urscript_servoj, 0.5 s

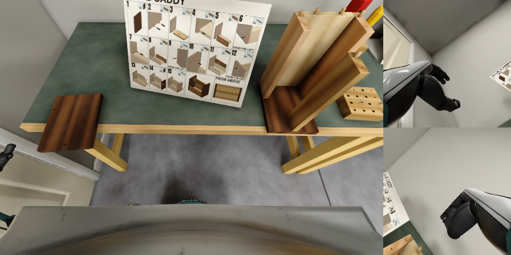R joints 56 53 -7 112 68 -63 7, 580 -299 1182, 58 27 -77, 69 32 64, 0, tips 21 44 80, 18 46 124, 6 44 74. L joints -47 31 29 103 21 66 29, 300 453 945, 98 -19 -9, -8 1 -100, 57, tips 15 -11 125, 21 -83 125, 4 -83 125. Torso joints 264. Base. Head 0 62. Camera 149 0 1299, 47 0 -88, 0 -100 0
servoj([0.9763, 0.9320, -0.1260, 1.9491, 1.1787, -1.0934, 0.1187]) # right
rq_move(255) # right
set_thumb([0.021, 0.044, 0.080]) # right
set_index([0.018, 0.046, 0.124]) # right
set_middle([0.006, 0.044, 0.074]) # right
servoj([-0.8177, 0.5498, 0.5090, 1.8026, 0.3587, 1.1479, 0.5070]) # left
rq_move(103) # left
set_thumb([0.015, -0.011, 0.125]) # left
set_index([0.021, -0.083, 0.125]) # left
set_middle([0.004, -0.083, 0.125]) # left
set_torso([0.264])
set_base([0.000, 0.000, 0.0000])
set_head([0.0002, 1.0838])

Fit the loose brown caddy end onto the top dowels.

set_thumb([0.021, 0.045, 0.080]) # right
set_index([0.018, 0.048, 0.124]) # right
servoj([-0.5706, 0.5242, 0.3083, 1.4001, 0.2613, 1.4457, 0.5146]) # left
rq_move(102) # left
set_base([0.000, 0.000, 0.0001])
